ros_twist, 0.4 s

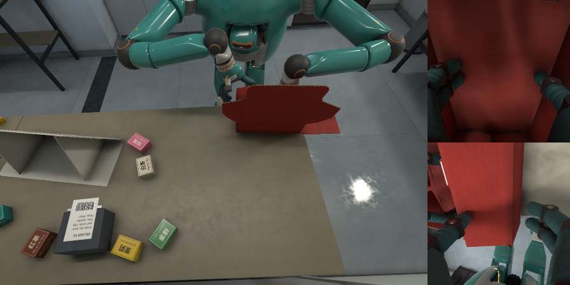R 405 -21 903, 0 36 -93, -1 -93 -36, 73, tips 0 -46 146, 12 44 147, -12 44 147. L 424 124 819, 0 -6 -100, 100 -1 0, 93, tips 0 56 145, 12 -54 146, -12 -54 147. Base. Camera 959 -72 1491, -51 -6 -86, -5 100 -4

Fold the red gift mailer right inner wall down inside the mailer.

right_twist: {linear: {x: 0.000, y: 0.016, z: -0.031}, angular: {x: -0.19, y: 0.01, z: 0.00}}
right_gripper: {position: 0.074}
right_thumb: {thumb_x: 0.000, thumb_y: 0.002, thumb_z: 0.000}
right_index: {index_x: 0.000, index_y: 0.000, index_z: 0.000}
right_middle: {middle_x: 0.000, middle_y: 0.000, middle_z: 0.000}
left_twist: {linear: {x: 0.000, y: 0.000, z: 0.000}, angular: {x: 0.00, y: 0.00, z: 0.00}}
left_gripper: {position: 0.092}
left_thumb: {thumb_x: 0.000, thumb_y: 0.000, thumb_z: 0.000}
left_index: {index_x: 0.000, index_y: 0.000, index_z: 0.000}
left_middle: {middle_x: 0.000, middle_y: 0.000, middle_z: 0.000}
cmd_vel: {linear: {x: 0.000, y: 0.000}, angular: {z: 0.000}}
